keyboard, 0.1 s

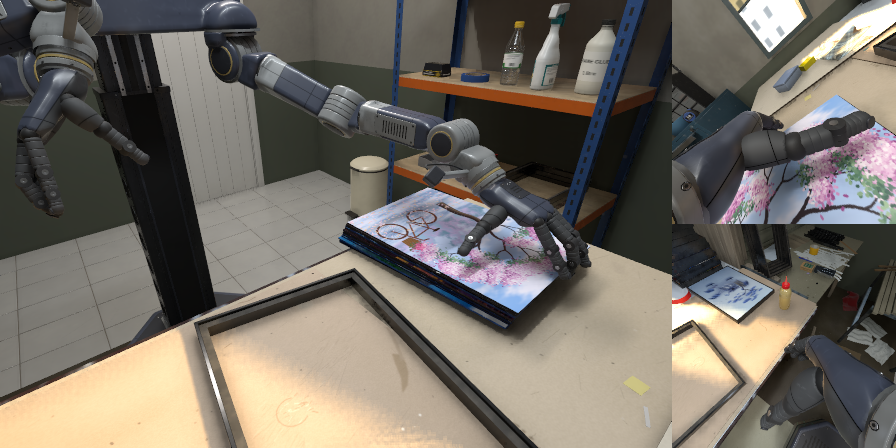R -303 175 446, 50 86 -11, -58 24 -78, 96, tips 15 -12 123, 21 106 124, 4 106 125, -13 107 122, -28 104 102. L 298 352 497, 20 95 -23, -62 31 72, 82, tips 117 -9 61, 21 -106 124, 4 -106 125, -14 -121 117, -31 -111 97. Camera 396, -1 48 88, 100 2 0

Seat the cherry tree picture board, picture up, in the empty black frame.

L> f3 x1
